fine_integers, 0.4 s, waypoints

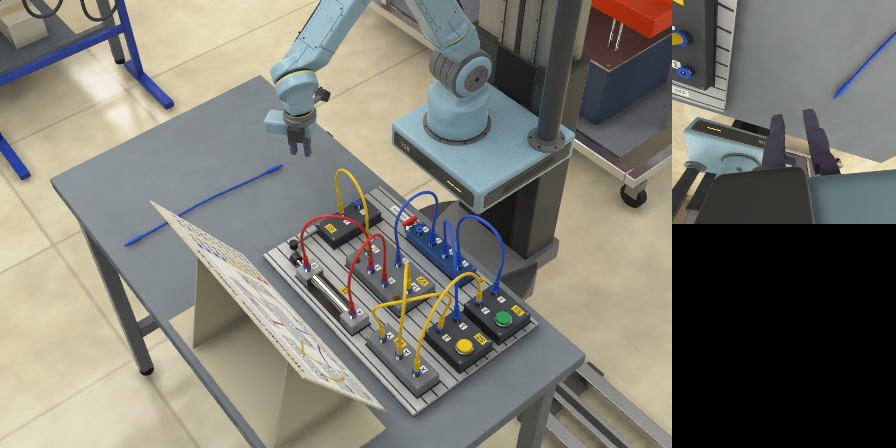R 493 -16 130, -2 3 -100, 59 -81 -3, 20. Base. Camera 1201 1160 1398, -37 -56 -74, -80 60 -5
49288,-1632,12964,-29602,-9602,152,1989,0,0,0

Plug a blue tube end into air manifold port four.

50683,-6464,11248,-30699,-5132,5944,1989,2,-5,0
